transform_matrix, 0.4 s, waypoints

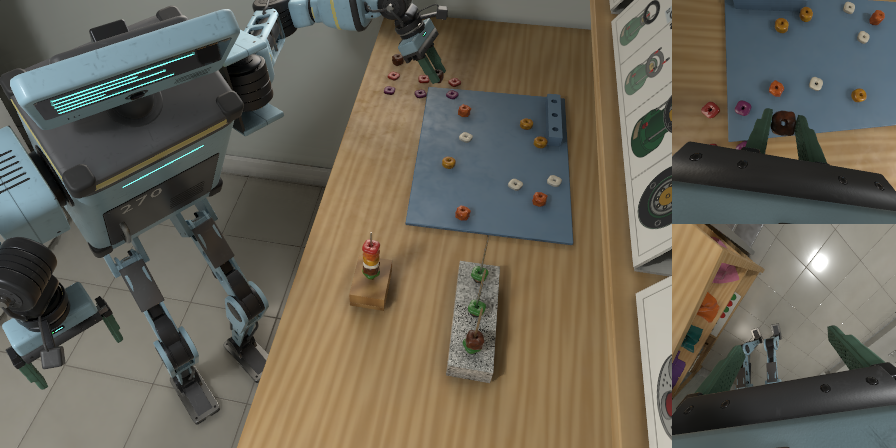R 431 -291 242, 0 0 -100, 0 -100 0, 110. L 178 721 125, 52 23 -82, 41 -91 0, 31. Base. Camera 1048 -246 1055, -53 38 -76, 62 78 -4
right matrix: 1.000 0.000 0.000 0.431 0.000 -1.000 -0.001 -0.291 0.000 0.001 -1.000 0.242; gripper: 0.110
left matrix: 0.752 0.406 0.520 0.178 0.331 -0.914 0.234 0.721 0.570 -0.004 -0.821 0.125; gripper: 0.031
base: 0.000 0.000 0.000

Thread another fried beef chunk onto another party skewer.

right matrix: 1.000 0.000 0.001 0.431 0.000 -1.000 0.000 -0.291 0.001 0.000 -1.000 0.243
left matrix: 0.747 0.409 0.524 0.254 0.337 -0.912 0.232 0.662 0.573 0.003 -0.820 0.146; gripper: 0.022
